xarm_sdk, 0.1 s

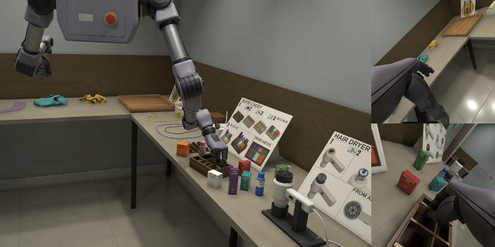R 57 -515 55, -7 -6 -100, -83 -56 9, 0, tips 15 42 124, 21 54 126, 5 54 125, -12 43 55, -28 40 50. L 593 425 327, 0 0 -100, -100 0 0, 96, tips 15 12 123, 26 -105 124, 5 -106 125, -16 -106 122, -40 -102 103. Base. Camera -1449 -273 668, 96 -5 -28, -4 -100 5
right.set_servo_cartesian([56.8, -515.3, 55.0, 174.9, -0.7, -56.0])
right.set_gripper_position(0)
right.move_thumb(15.0, 41.7, 123.9)
right.move_index(21.1, 54.4, 125.6)
right.move_middle(5.0, 53.9, 124.8)
right.move_ring(-11.8, 43.2, 55.4)
right.move_little(-27.8, 40.3, 50.4)
left.set_servo_cartesian([592.7, 424.6, 326.8, -180.0, 0.0, -90.0])
left.set_gripper_position(850)
left.move_thumb(15.0, 12.0, 123.1)
left.move_index(25.9, -105.4, 124.4)
left.move_middle(5.0, -106.2, 125.3)
left.move_ring(-16.1, -106.3, 121.7)
left.move_little(-39.7, -102.0, 103.2)
base.move(0.0, 0.0, 0.0)

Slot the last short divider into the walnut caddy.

right.set_servo_cartesian([56.8, -515.4, 47.0, 175.0, -0.8, -56.0])
right.move_thumb(19.9, 74.9, 105.9)
right.move_index(19.1, 32.5, 114.7)
right.move_middle(5.0, 37.6, 115.4)
right.move_ring(-11.7, 43.2, 55.3)
right.move_little(-27.6, 40.4, 50.3)
left.set_servo_cartesian([592.6, 424.9, 326.5, -180.0, 0.0, -90.0])
base.move(-0.1, 0.0, 0.0)
